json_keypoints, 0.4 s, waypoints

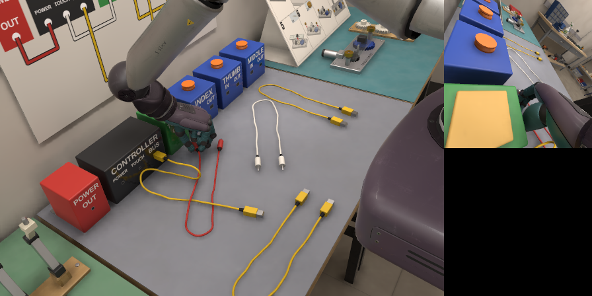R 589 -5 820, 3 1 -100, -50 -87 -2, 6, tips 15 37 124, 24 59 125, 6 58 125, -10 42 57, -22 41 52. Base. Camera 43 451 1394, 55 -54 -64, -75 -66 -8
{"arm": {"points": [584.9, -6.2, 939.4, 595.6, 6.0, 819.8, 582.6, -16.6, 819.2], "thumb": [14.9, 37.4, 124.2], "index": [24.4, 59.1, 125.2], "middle": [6.2, 57.7, 125.0], "ring": [-10.3, 41.6, 57.1], "little": [-21.6, 40.9, 51.6]}, "base": [0.0, 0.0, 0.000]}

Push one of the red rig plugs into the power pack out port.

{"arm": {"points": [537.5, 12.5, 989.8, 556.4, 23.6, 871.3, 547.4, 5.7, 870.0], "thumb": [16.8, 52.5, 118.6], "index": [22.8, 51.5, 122.6], "middle": [5.4, 51.3, 122.2], "ring": [-10.5, 41.5, 56.9], "little": [-21.1, 40.8, 51.9]}, "base": [-0.2, -0.3, 0.000]}
